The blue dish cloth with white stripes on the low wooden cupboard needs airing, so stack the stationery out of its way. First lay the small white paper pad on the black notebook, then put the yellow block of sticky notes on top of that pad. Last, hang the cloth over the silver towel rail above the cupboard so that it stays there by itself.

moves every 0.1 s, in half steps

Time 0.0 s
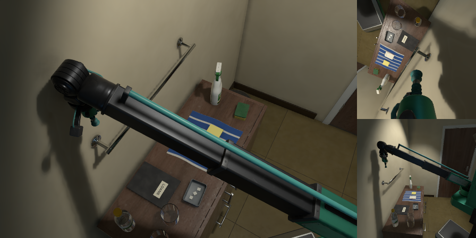C556 R432660359499600500403499476040e453622351

hold
R512500508503492503500
R528500518511478504500
R539498524513470505500
R543498527516466506500
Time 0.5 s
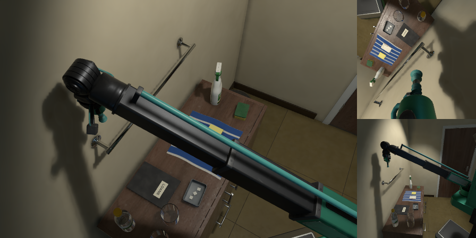C556 R438659363495600507409499459040e459622352

R543498527516466506500
R541500528513468505500
R542500529513468505500
R541500528516468506500
R542500525516468506500
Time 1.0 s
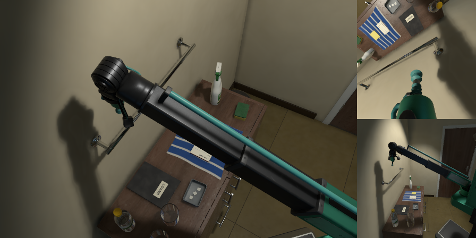C556 R449659370486597519426502433040e475624353

R542498525514468507500
R543500527514468507500
R543504527513466505500
R543508527512466503500
R544510529512466503500
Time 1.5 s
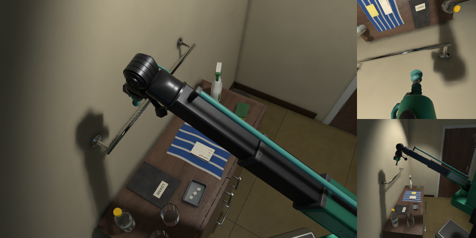C556 R461661378474594524450508414040e492627356

R544514529512466501500
R544518529509466500500
R541522528508466499500
R544526529508466499500
R544528529507466497500
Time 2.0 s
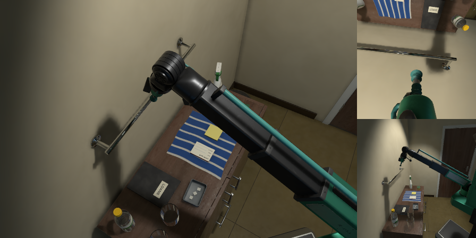C556 R473666386467592522481516403040e507633363

R544532529506466495500
R544536529504464494500
R545540528503464492500
R545542528503466492500
R544546529504466489500
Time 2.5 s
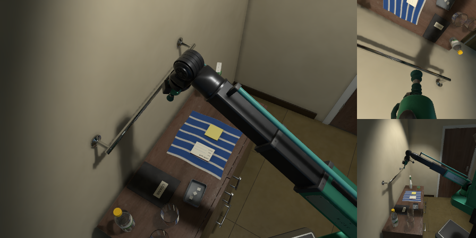C556 R485677393467593514515520403040e518642372

R541550528503466488500
R541550528501466487500
R543554527501468487500
R543558527500468485500
R540556526502468484500
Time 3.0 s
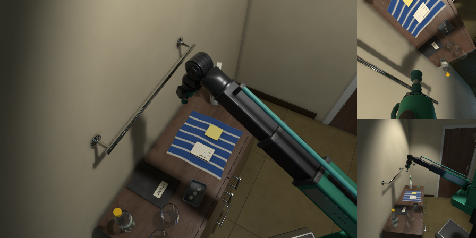C556 R497692401476597506547517413040e525654382

R541558528502468484500
R543558527500468485500
R541558528499468483500
R540556526501468482500
R540558526502466484500
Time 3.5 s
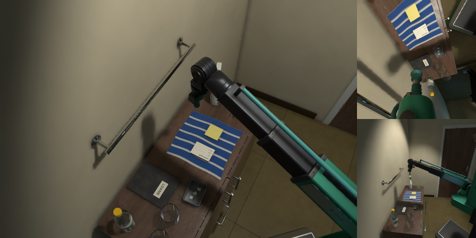C556 R508708408490600501573508433040e529667391

R542558525500468485500
R540558526500468485500
R529542520501476488500
R512516508
hold
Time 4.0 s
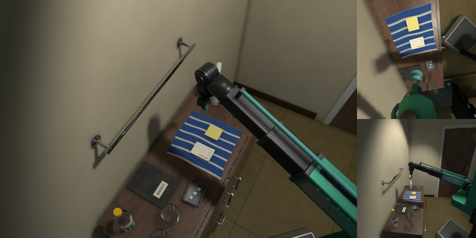C556 R515719413500600500586500449040e532677396

R500498500
hold
R500502500
R500508500e498510501
R500518500e497520499
R500528500e499528498
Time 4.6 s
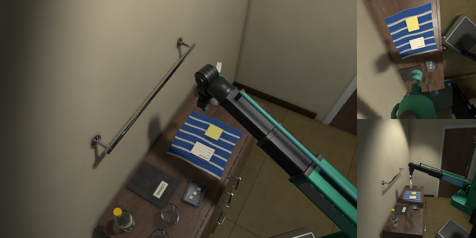C556 R515722413500600500586500448040e532679396

R500534500e497536499
R500540500e500540500
R500548500e500548500
R500552500e500552500
R500550500e500550500
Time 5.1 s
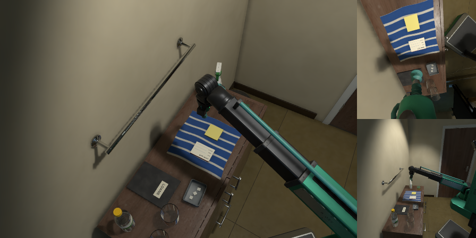C556 R515735413500600500586500448040e532691396

R500546500e500546500
R500544500e500544500
R500542500e500542500
R500544500e500544500
R500544500e500544500
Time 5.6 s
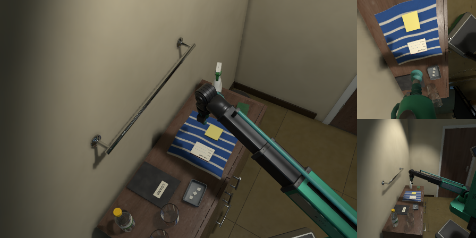C556 R515747413500600500586500448040e532704396

R500544500e500544500
R500540500e500542500
R500540500e500540500
R500540500e500540500
R501540502e500540500
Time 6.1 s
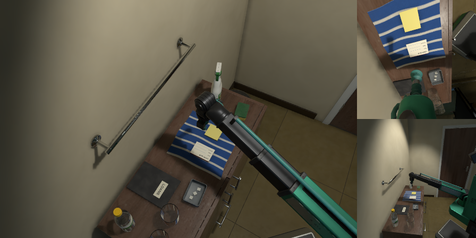C556 R515758413500600500586500448040e532715396

R501542502e500542500
R500546500e500546500
R500544500e500544500
R500540500e500540500
R500536500e500538500
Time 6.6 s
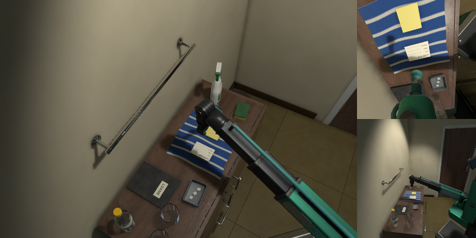C556 R515770413500600500586500448040e532727396

R502542499e499542498
R502528499e500530500
R500524500e497526499
R500532500e497534499
R500538500e497540499
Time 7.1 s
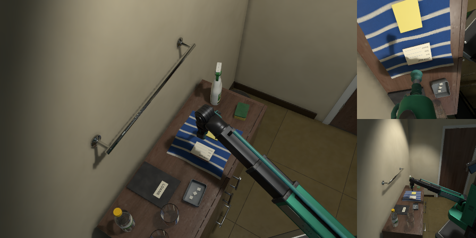C556 R515779413500600500586500448040e532737396

R500534500e501536502
R500528500e501530502
R500518500e501520502
R500510500
hold
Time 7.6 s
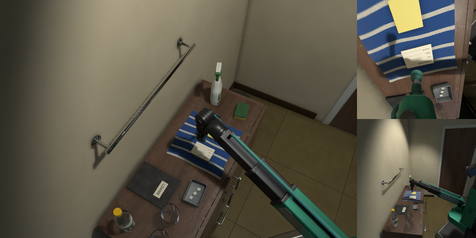C556 R515785413500600500586500448040e532743396

hold
hold
R494544492
R491584484500500500460
R490596483
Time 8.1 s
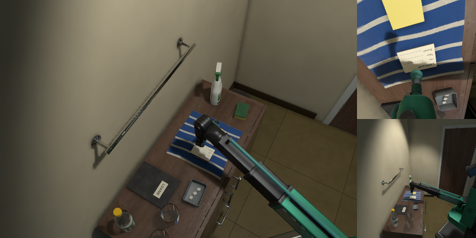C556 R514797411500600500586500448040e532751394

R492582486
R494566492
R498548496
R500534500
R500524500
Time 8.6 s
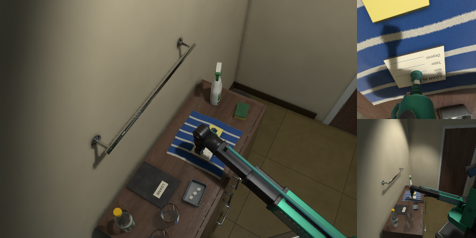C556 R513811409500600500586500448000e531766392

R500516500
hold
hold
R495484498
R489454494
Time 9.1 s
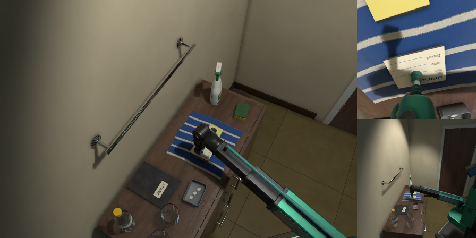C556 R512808409500600500586500448000e530765392

R480426485
R468408477
R448418466
R431442454
R421470446
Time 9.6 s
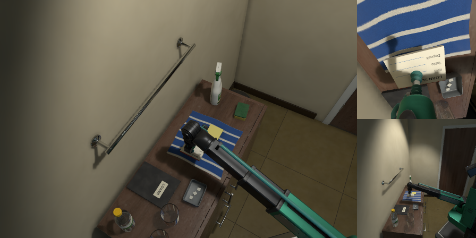C556 R499789400500600500586500448000e520748386

R412488441
R409498438
R411500439
R409498440
R410500442
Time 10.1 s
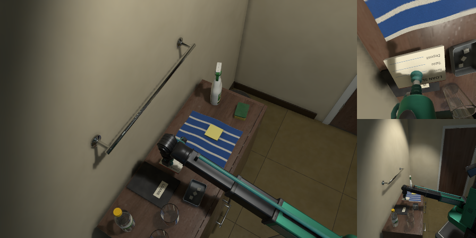C556 R474788383500600500586500448000e497746372

R411508439
R415516442
R418534445
R428546451
R457532473
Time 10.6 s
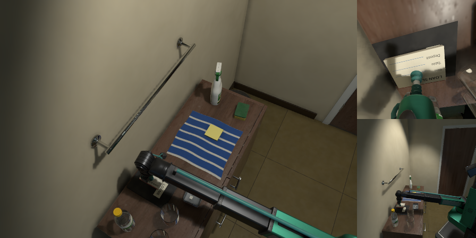C556 R452796368500600500586500448000e476751359

R487510491500502500500
hold
hold
R505526496
R509550491
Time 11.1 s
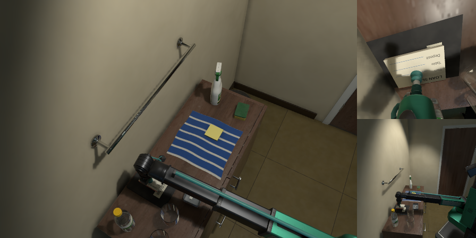C556 R452800367500600500585500448000e474755358

R507546492
R504528498
R500520500
R500520500500500500530
R500512500
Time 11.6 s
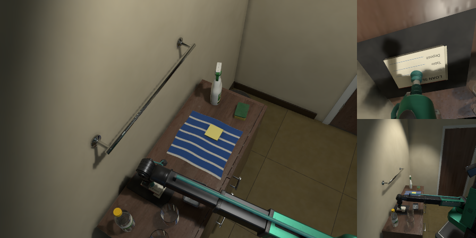C556 R453808367500600500585500448000e476763357

hold
hold
hold
hold
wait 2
R500484500
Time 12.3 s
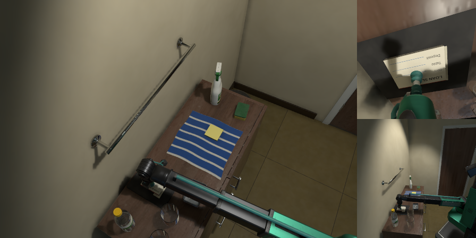C556 R453808367500600500585500448040e476763357

R503462503
R518436516
R534418531
R546422543
R554434552
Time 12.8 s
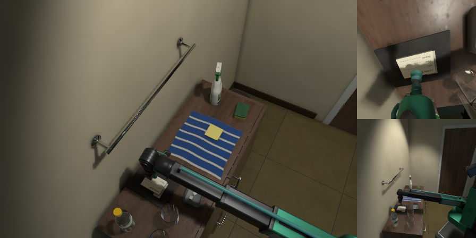C556 R459791373500600500585500448040e481748362

R565456563
R573478570
R573492570
R573498570
R574502572
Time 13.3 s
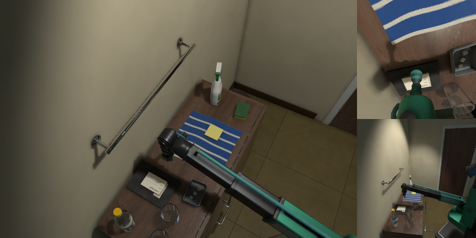C556 R479785391500600500585500448040e499743378

R573504570
R576502571
R577502573
R574502572
R573502570
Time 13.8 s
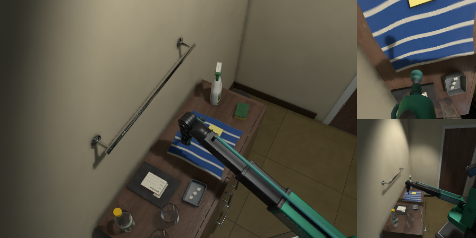C556 R499785411500600500585500448040e518743395

R576500571
R577500573
R574502572
R574502572
R573502570
